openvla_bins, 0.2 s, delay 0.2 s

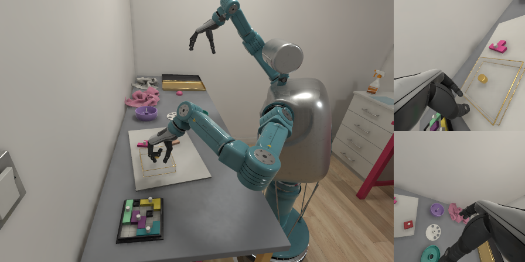R 26 -392 1044, -7 87 50, -91 -26 32, 96, tips 15 -12 123, 21 106 124, 4 106 125. L -138 106 809, -6 91 42, 100 4 4, 11, tips 15 -28 124, 15 -66 125, 6 -43 73. Camera 584, 7 -87 -50

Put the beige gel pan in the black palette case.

128 128 128 128 128 128 255 128 128 128 128 128 128 128 128 128 131 110 159 133 133 130 30 128 128 128 128 128 128 128 128 128
